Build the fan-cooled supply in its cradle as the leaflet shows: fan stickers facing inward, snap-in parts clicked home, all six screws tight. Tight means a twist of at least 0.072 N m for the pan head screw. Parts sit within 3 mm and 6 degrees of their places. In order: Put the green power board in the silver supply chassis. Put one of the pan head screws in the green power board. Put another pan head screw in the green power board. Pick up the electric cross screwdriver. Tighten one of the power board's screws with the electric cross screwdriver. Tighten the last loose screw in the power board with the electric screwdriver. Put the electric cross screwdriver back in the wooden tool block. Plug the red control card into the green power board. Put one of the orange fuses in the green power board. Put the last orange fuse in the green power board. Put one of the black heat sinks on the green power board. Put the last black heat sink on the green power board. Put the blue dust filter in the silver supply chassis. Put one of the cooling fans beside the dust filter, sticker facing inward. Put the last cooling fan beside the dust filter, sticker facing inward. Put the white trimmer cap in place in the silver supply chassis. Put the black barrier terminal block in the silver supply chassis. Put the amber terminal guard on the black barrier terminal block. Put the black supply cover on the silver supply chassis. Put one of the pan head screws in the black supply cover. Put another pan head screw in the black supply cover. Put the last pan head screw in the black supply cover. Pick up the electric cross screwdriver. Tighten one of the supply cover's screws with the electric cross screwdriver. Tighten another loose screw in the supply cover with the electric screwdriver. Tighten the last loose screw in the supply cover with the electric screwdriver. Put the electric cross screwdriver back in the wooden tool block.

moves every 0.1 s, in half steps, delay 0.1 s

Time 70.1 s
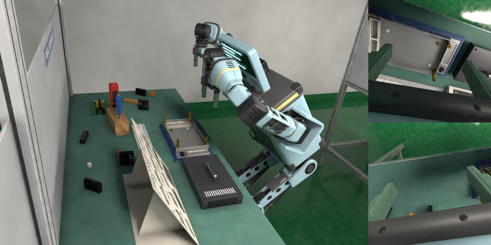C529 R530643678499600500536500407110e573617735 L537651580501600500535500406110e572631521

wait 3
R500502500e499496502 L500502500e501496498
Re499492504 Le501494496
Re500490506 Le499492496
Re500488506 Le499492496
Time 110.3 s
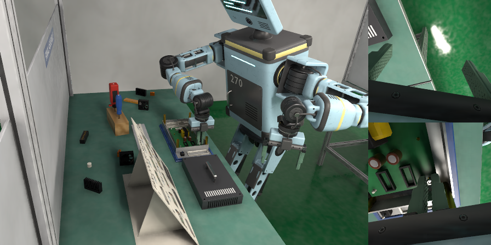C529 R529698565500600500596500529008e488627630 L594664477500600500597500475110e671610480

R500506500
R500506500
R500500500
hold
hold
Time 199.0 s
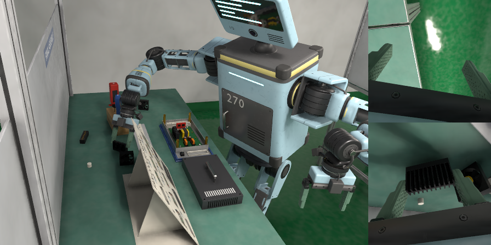C529 R437696548481589458591500459069e472620640 L609664424500600500600500496110e684610443

R500506500
R500508500
R500510500
R500510500
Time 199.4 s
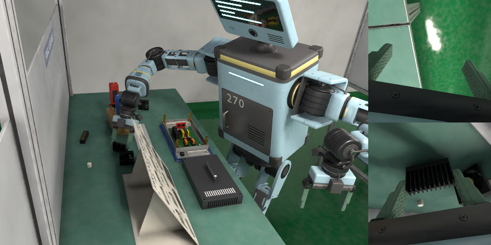C529 R437697548482589458592499460069e472620639 L609664424500600500600500496110e684610443

R500510500
R500510500
hold
R500500500
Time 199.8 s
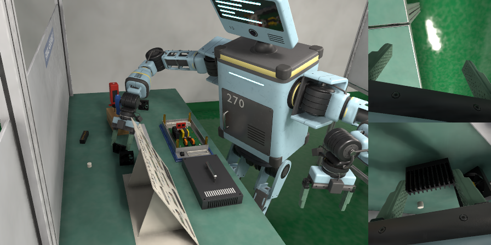C529 R437699548482589458592500460069e471621639 L610664424500600500600500496110e684610443

hold
hold
hold
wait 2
R500500503500500500514
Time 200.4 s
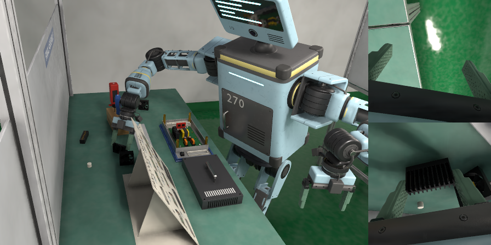C529 R437699548482589458592499460069e471621639 L610664424500600500600500496110e684610443

hold
hold
hold
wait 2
R500478500
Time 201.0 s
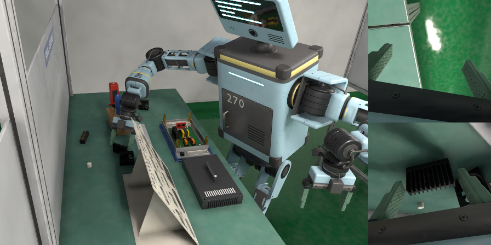C529 R437699549482589458592499460083e472621639 L609664424500600500600500496110e684610443

R500456500502498501500
R500454500507486504500
R501468498515470507500
R500480497519458511500
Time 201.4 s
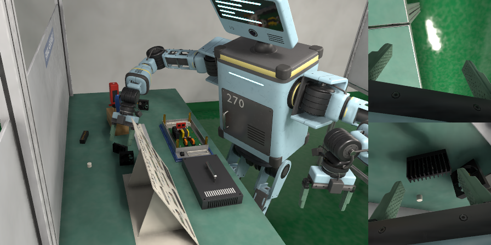C529 R437692549483590459593501463083e472619641 L610664424500600500600500496110e684610443

R498490499522450514500
R500496500525446513500
R500496500524444512500
R500496500524444509500
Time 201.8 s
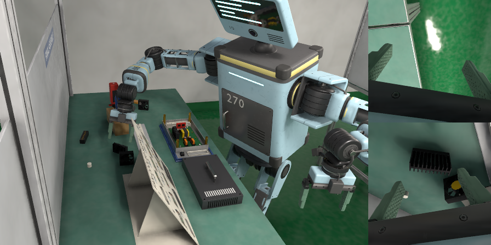C529 R437689548488595471599514505083e469618635 L609664424500600500600500496110e684610443

R499498502522446508500
R500498500520444507500e486494473
R500500500520442504500
R500498500519442503500
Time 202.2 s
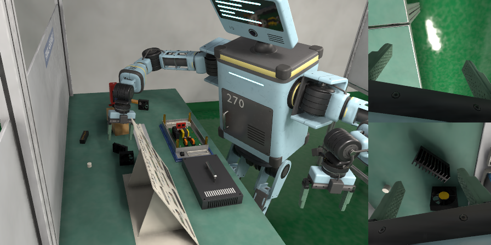C529 R437688549493598482587515547083e466618629 L609664424500600500600500496110e684610443

R500498500520444501500
R500496500518444500500
R500496500517444499500
R499498502513454498500
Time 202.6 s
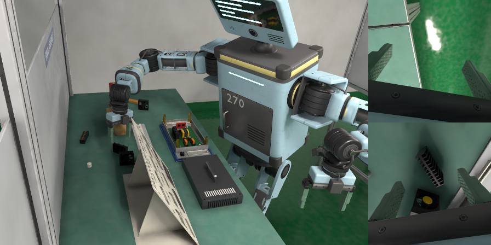C529 R437687549497600493563507577083e464618624 L610664424500600500600500496110e684610443

R500498500511466496500
R500500500505480497500
R500500500e498492496
hold
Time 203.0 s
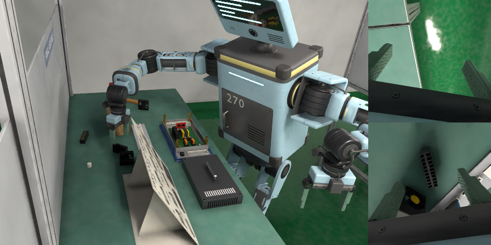C529 R437687549500600500540500592083e463617620 L609664424500600500600500496110e684610443

hold
R500516500500502500460
R498532499500502500460
R500542500500500500460
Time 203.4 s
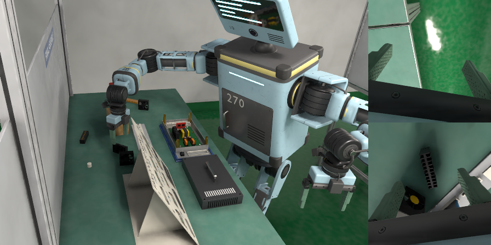C529 R437689549500600500541500591077e463618620 L610664424500600500600500496110e684610443

R501544498499500502465
R500540500
R500532500500500500500
R498518499
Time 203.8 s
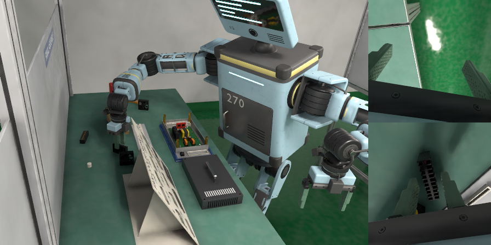C529 R437698549500600500541500591034e463622618 L609664424500600500600500496110e684610443

hold
hold
hold
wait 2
R500500500500500500466
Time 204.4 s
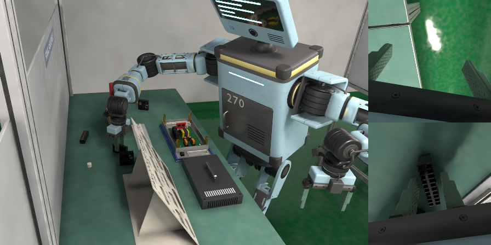C529 R437700548500600500541500591034e463622618 L609664424500600500600500496110e684610443

hold
hold
hold
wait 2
R500492500
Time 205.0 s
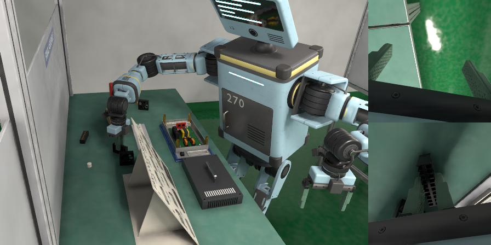C529 R437700548500600500541500591017e463622618 L610664424500600500600500496110e684610443

R503482500
R510464498500502500500
R521450497500506500500
R539442491500512500500
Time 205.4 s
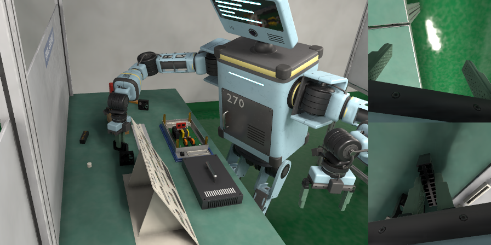C529 R439693548500600500543500591017e463620620 L609664424500600500600500496110e684610443

R558440486501518498500
R569444483501522498500
R572450482501524498500e497480497
R575454482501524498500
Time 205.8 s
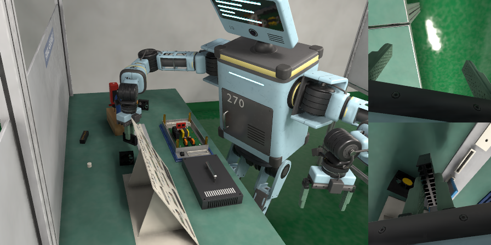C529 R453681545500600500556500583017e463616621 L610664424500600500600500496110e684610443

R574458484500522500500
R561468486500518500500
R546476489501514498500
R525486492
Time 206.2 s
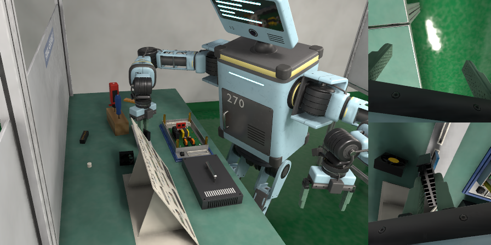C529 R466673542500600500567500574017e462614619 L610664424500600500600500496110e684610443

hold
hold
R499500502
hold
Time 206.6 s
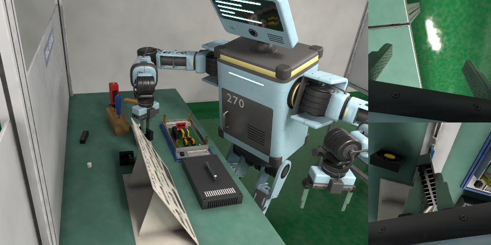C529 R467673541500600500568500574017e462614618 L609664424500600500600500496110e684610443

B492498494
B479494484
B464489474
R507496511 B453486466
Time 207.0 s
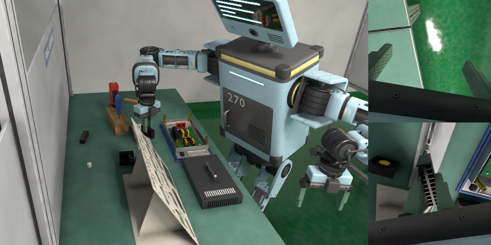C529 R471673552500600501571499571017e469614631 L608664429500600500600500491110e684610446

B446485461
B444485459
B447486461
B455488467
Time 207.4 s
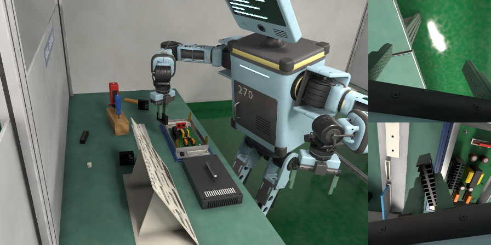C529 R487673587500600500579500562017e494614664 L609663448500600500598500480110e685610455

B466490475
B480494485
hold
hold
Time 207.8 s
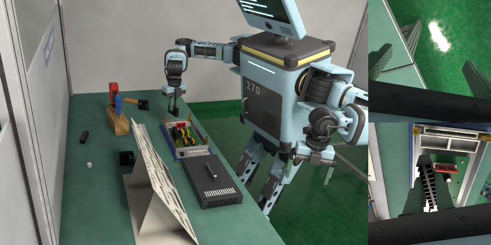C529 R495673602500600500582500558017e506614677 L610663457500600499597500475110e686610459

hold
hold
hold
hold
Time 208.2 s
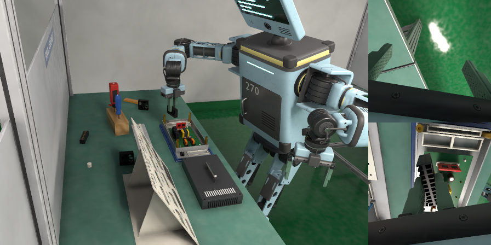C529 R494673600500600500581500558017e505614677 L609664455500600500597500475110e686610458

hold
hold
R525504486500508500500
R554510475500518500500
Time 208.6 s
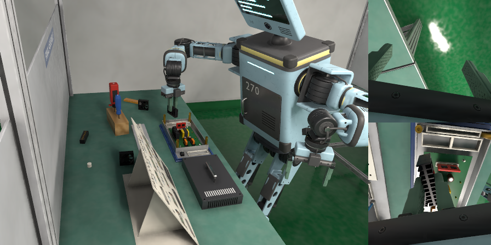C529 R496673599500600500583500556017e505614676 L609664455500600500597500475110e686610458

R579516463500526500500
R591520456500530500500
R592532454501530498500
R582544460501528498500
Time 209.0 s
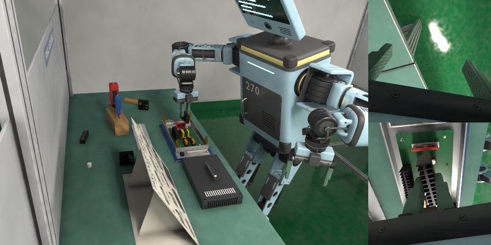C529 R514678590500600500593500538017e501619667 L609664455500600500597500475110e686610458

R555554473501520498500
R527554487500510500500e498526478
R509534496
hold
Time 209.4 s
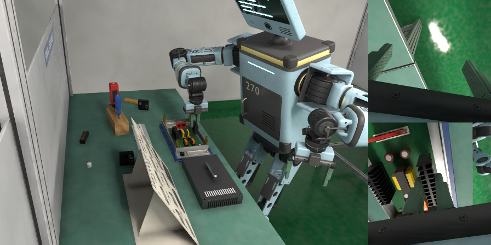C529 R522688586500600501596500529017e500624660 L609664455500600500597500475110e686610458

hold
hold
R498512499497500501500
R498522499
R500518500
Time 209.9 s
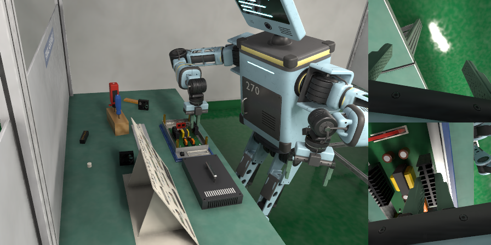C529 R522690586500600499596500529017e501626661 L609664455500600500597500475110e686610458

hold
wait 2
R500500500
R500502500
R500504500
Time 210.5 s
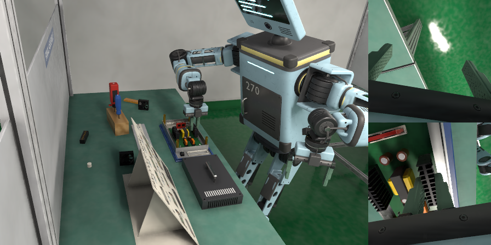C529 R522692586500600499596501529017e501627661 L609664455500600500597500475110e686610458

R500506500
R500508500
R500510500500502500500
R500508500
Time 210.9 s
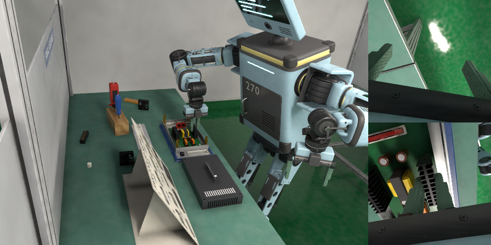C529 R522693586500600499596501529017e501627660 L609664455500600500597500475110e686610458

R500508500
R500506500
hold
hold
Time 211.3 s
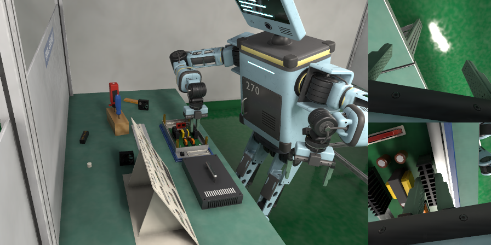C529 R522694586499600499596501528017e501628660 L609664455500600500597500475110e686610458

R500504500500500500514
R500502500500500500508
R500498500
hold
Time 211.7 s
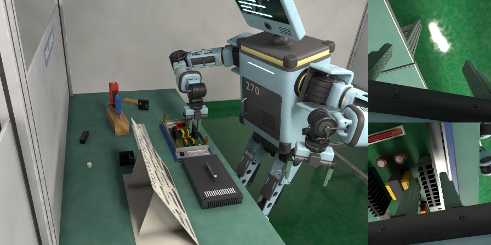C529 R522694586499600499596501528025e501628660 L609664455500600500597500475110e686610458

hold
hold
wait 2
R500478500
R497458496
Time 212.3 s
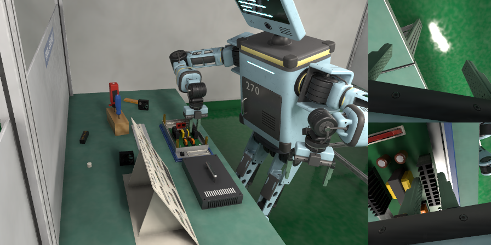C529 R522694586499600499596501528025e501628661 L609664455500600500597500475110e686610458

R487448486
R473452474
R452462454
R436474441
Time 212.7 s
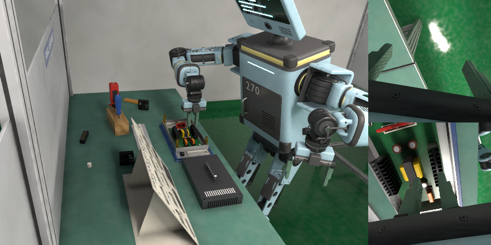C529 R518683582499600499596501528025e500623659 L609664455500600500597500475110e686610458

R429486433e487486443
R427494432e489488440
R426500431500500500500e494494435
R426502431
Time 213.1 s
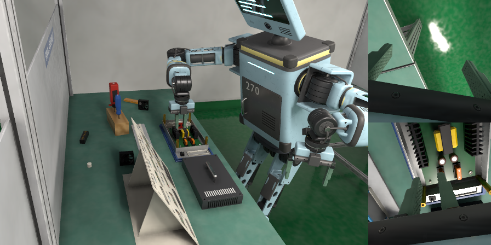C529 R501680566500600500596500528025e497620644 L609664455500600500597500475110e686610458

R427502429
R427504429
R426502431499502502500
R427502432
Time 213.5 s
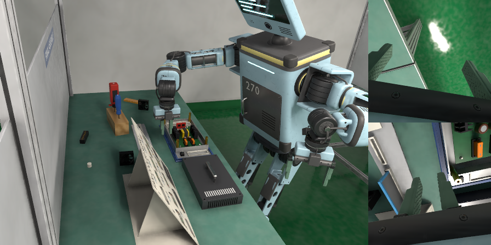C529 R485681551501600500596499527025e497621628 L609664455500600500597500475110e686610458

R429502433
R432502437
R441502446
R455502458
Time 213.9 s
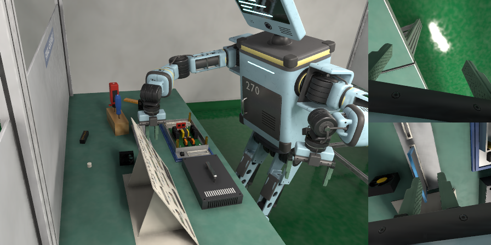C529 R471681538501600500596499527025e502620608 L609664455500600500597500475110e686610458

R475502475
hold
R497500501
hold
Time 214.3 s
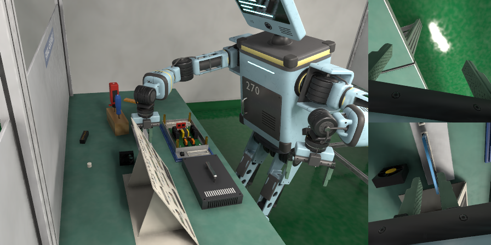C529 R468681535500600500596500527025e505620603 L609664455500600500597500475110e686610458

R500504500500500500497
R501526503
R506550506500498500500
R504558505
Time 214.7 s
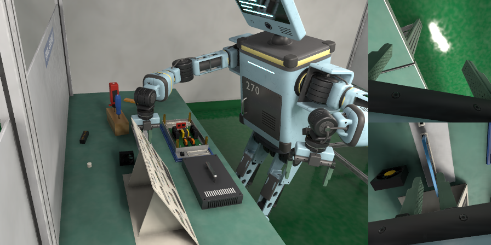C529 R468686535500600500596500528022e505623603 L609664455500600500597500475110e686610458

R501552503
R500532500500498500500
hold
R500500500
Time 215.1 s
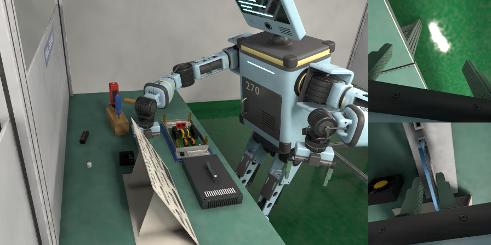C529 R468694536500600500596500529022e506627602 L609664455500600500597500475110e686610458

hold
hold
hold
R502500501
hold
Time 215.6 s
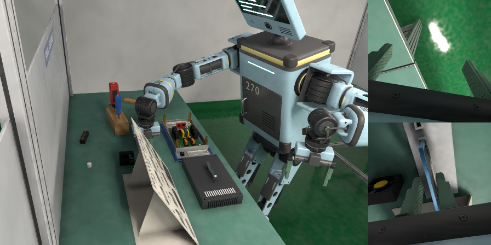C529 R468694536500600500596500529022e506627602 L609664455500600500597500475110e686610458

hold
hold
R500500500500500500478
hold
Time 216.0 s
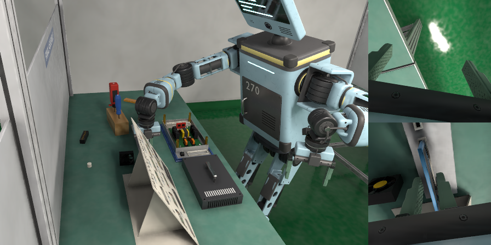C529 R469694536500600500596500529022e506627603 L609664455500600500597500475110e686610458

hold
hold
hold
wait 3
R500484500
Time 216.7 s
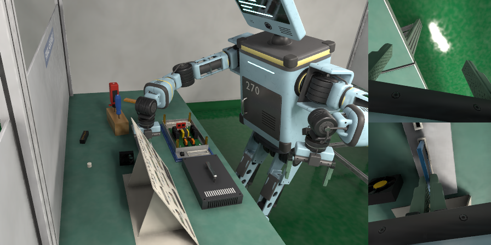C529 R469694536500600500596500529004e506627603 L609664455500600500597500475110e686610458

R501466503500502500500
R509454521500512500500
R519452546500524500500
R528458571500538500500
